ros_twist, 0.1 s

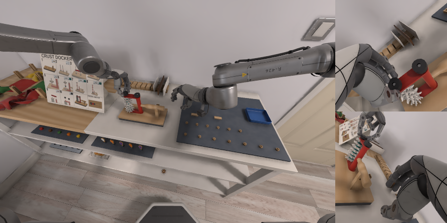R 577 -52 134, 31 28 -91, 66 62 42, 40, tips 14 23 134, 26 79 135, 7 79 136, -11 43 71. L 631 221 160, 0 1 -100, -96 27 0, 22, tips 15 -31 134, 26 -69 135, 7 -68 135, -11 -47 60. Base. Head 0 46. Camera 136 1 529, 70 0 -72, 0 -100 0

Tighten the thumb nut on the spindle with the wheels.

right_twist: {linear: {x: 0.000, y: 0.000, z: 0.000}, angular: {x: 0.00, y: 0.00, z: 0.00}}
right_gripper: {position: 0.040}
right_thumb: {thumb_x: 0.000, thumb_y: 0.000, thumb_z: 0.000}
right_index: {index_x: 0.000, index_y: 0.000, index_z: 0.000}
right_middle: {middle_x: 0.000, middle_y: 0.000, middle_z: 0.000}
right_ring: {ring_x: 0.000, ring_y: 0.000, ring_z: 0.000}
left_twist: {linear: {x: 0.000, y: -0.004, z: 0.007}, angular: {x: 0.00, y: -0.01, z: -0.54}}
left_gripper: {position: 0.007}
left_thumb: {thumb_x: 0.000, thumb_y: 0.000, thumb_z: 0.000}
left_index: {index_x: 0.000, index_y: 0.000, index_z: 0.000}
left_middle: {middle_x: 0.000, middle_y: 0.000, middle_z: 0.000}
left_ring: {ring_x: 0.000, ring_y: 0.000, ring_z: 0.000}
cmd_vel: {linear: {x: 0.000, y: 0.000}, angular: {z: 0.00}}
head: {pan: 0.00, tilt: 0.00}
